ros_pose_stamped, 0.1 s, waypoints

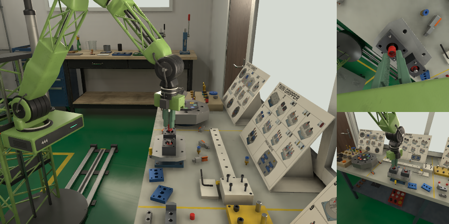R 807 -4 117, -1 0 -100, 99 -17 -1, 17. Camera 1154 -875 535, -35 87 -35, 93 37 0
pose: {position: {x: 0.8068, y: -0.0038, z: 0.1171}, orientation: {x: -0.764, y: -0.645, z: 0.005, w: 0.001}}
gripper: {position: 0.0165}

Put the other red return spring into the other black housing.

pose: {position: {x: 0.8070, y: -0.0039, z: 0.1094}, orientation: {x: -0.762, y: -0.648, z: 0.001, w: -0.001}}
gripper: {position: 0.0093}
